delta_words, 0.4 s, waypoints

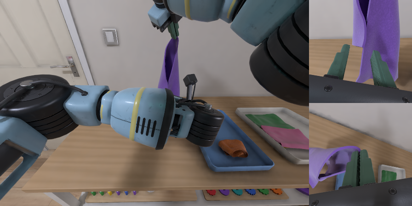R 75 -14 461, 36 63 69, 70 -67 24, 2. L 56 197 365, -22 19 96, 93 35 14, 36. Base. Head 0 32. Camera 1185, 0 53 85, 100 0 0

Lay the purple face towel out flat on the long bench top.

R left 1 tipaway 0 close 2 L right 3 up 1 away 5 tipaway 1 ccw 2 tipleft 1 B500500500
